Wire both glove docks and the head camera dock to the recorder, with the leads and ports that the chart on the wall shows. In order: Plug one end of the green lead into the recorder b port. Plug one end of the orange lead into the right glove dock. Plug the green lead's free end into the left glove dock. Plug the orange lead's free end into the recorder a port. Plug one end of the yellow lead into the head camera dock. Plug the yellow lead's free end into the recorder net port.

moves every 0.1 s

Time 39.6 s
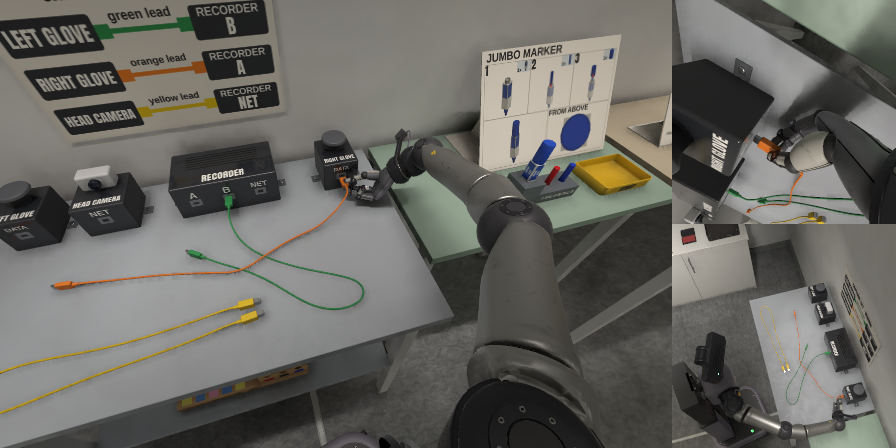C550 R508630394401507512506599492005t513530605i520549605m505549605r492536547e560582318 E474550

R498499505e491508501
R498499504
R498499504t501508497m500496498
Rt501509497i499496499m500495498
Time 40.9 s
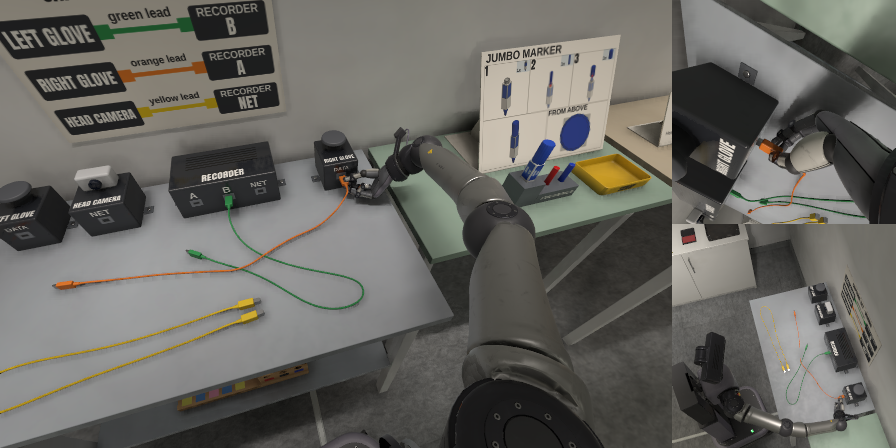C549 R507630396401507512506599492004t511531604i520548605m505548605r492536547e556585319 E474550

R496499507500501500500i498490496
R495499509
R494498510r500500499
R494497511
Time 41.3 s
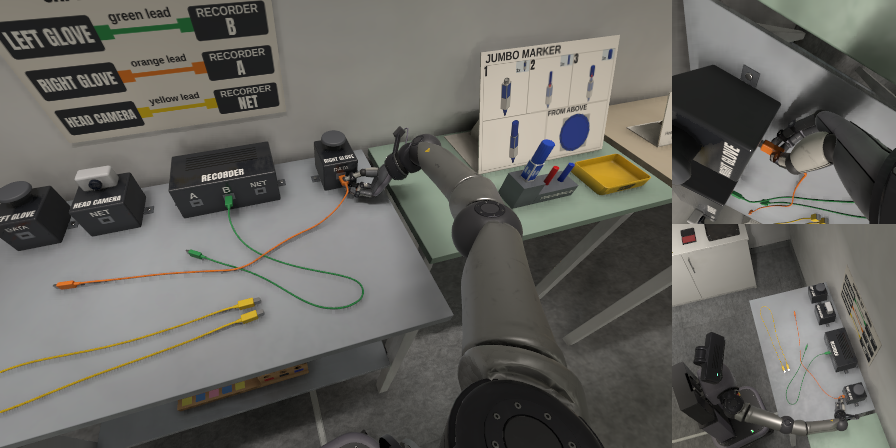C549 R507630398401507512506599492004t510532604i519548605m504549604r492536547e551586321 E474550

R494497510
R494497508
Rt511521491m501488494
Rt507522490m501489495
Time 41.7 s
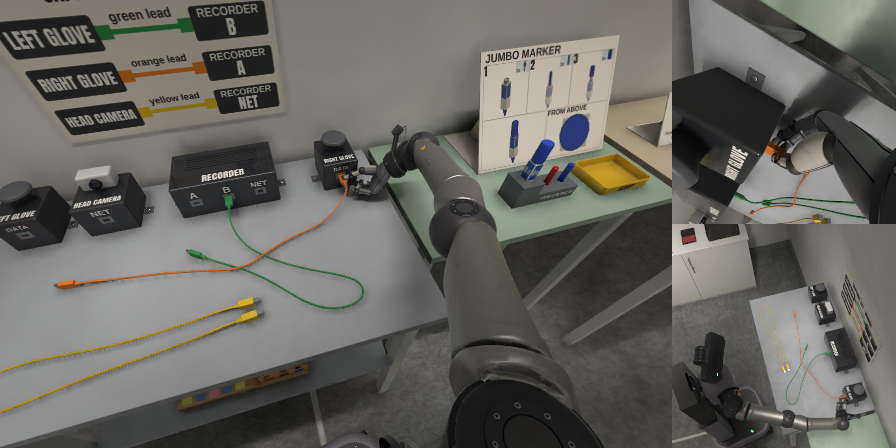C549 R506630400401507512506599491004t508532603i519548605m504549604r492536546e544587322 E474550

R495497504
hold
hold
hold
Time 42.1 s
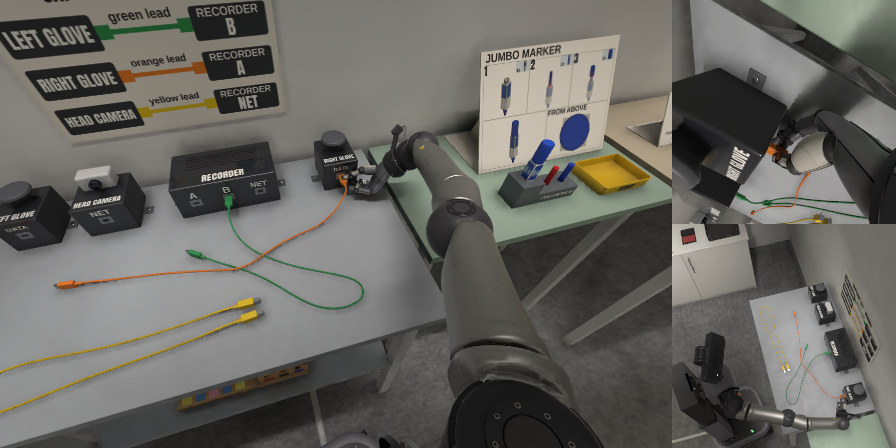C549 R506630400401507512506599491003t507533603i519548605m506549605r492536546e543587322 E474550

R497498501
R498499498t509521491
R499499495
R499499493
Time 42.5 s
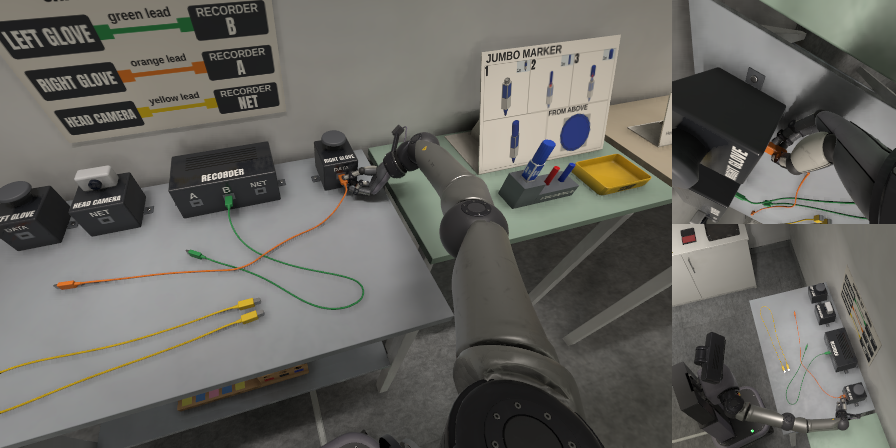C550 R506630399401507512506599491003t508532603i519548605m506549605r492536546e548586321 E474550

R499499494e519501495
hold
hold
hold
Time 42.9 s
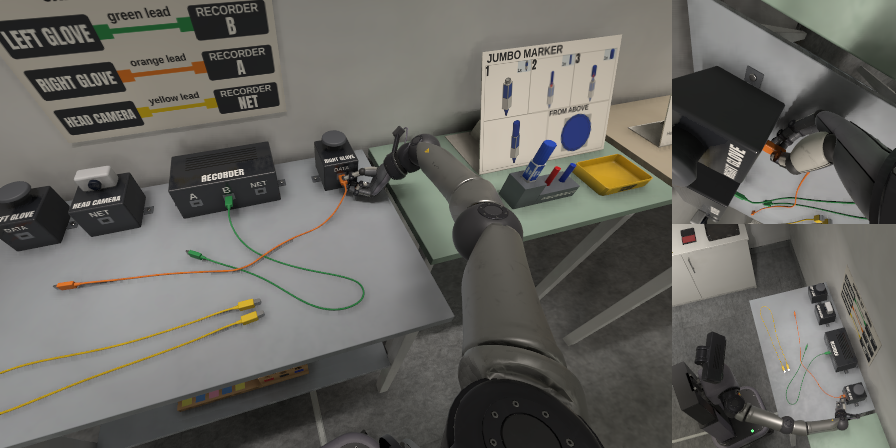C550 R506630398401507513506599492004t510532604i520548605m506549605r492536546e553586319 E474550

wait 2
R499498497t504517493i499492497m498491496
R500497498t501506498i500497499m499497499
R502497498t500499500i500501500m500501500
R505497497t500498500i499502500m501502500
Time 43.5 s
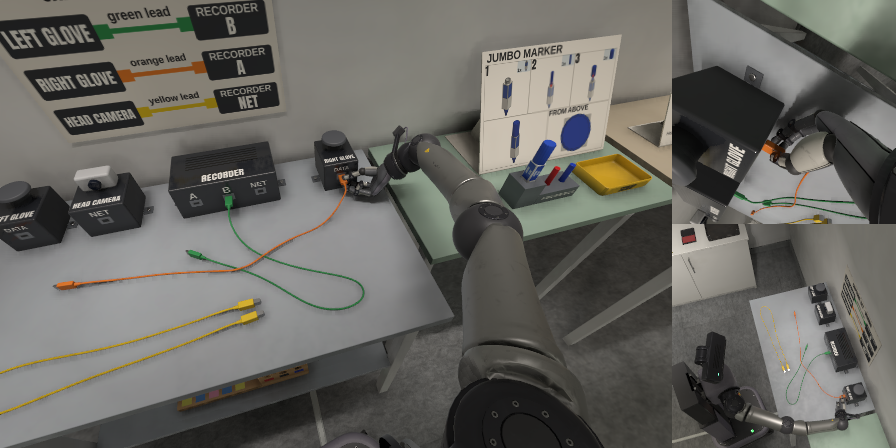C550 R507630398401507513506599492007t510531604i520550605m506551605r492536546e553586319 E474550

R512497497t500497500i500503500m501503500
R520494496t500496500i500504500m501504500
R521483493501500497500t501492501i500507500m500507500r500499504
R517471489502499493500t502493501i500505500m499505500r500497505
